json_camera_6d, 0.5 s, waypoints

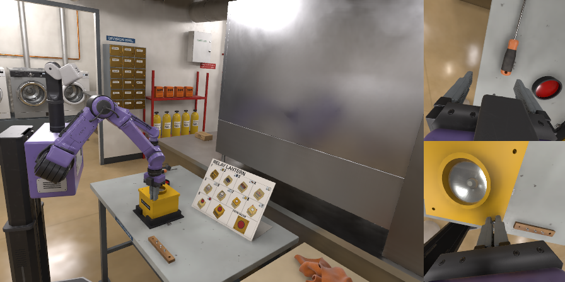R -283 274 1353, -8 96 28, 89 20 -40, 8. L -418 144 1963, -8 96 28, 68 26 -69, 94. Base. Camera 809, 8 -96 -28
{"right": {"position": [-0.283, 0.274, 1.353], "rotation": [0.442, -0.215, 0.871, 0.893, 0.195, -0.405], "gripper": 0.008}, "left": {"position": [-0.418, 0.144, 1.963], "rotation": [0.731, -0.134, 0.669, 0.678, 0.257, -0.689], "gripper": 0.094}, "base": [0.000, 0.000, 0.000]}

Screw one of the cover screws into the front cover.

{"right": {"position": [-0.283, 0.272, 1.353], "rotation": [0.294, -0.242, 0.925, 0.952, 0.158, -0.261], "gripper": 0.021}, "left": {"position": [-0.418, 0.144, 1.963], "rotation": [0.731, -0.134, 0.669, 0.678, 0.257, -0.689], "gripper": 0.094}, "base": [0.000, 0.000, 0.000]}
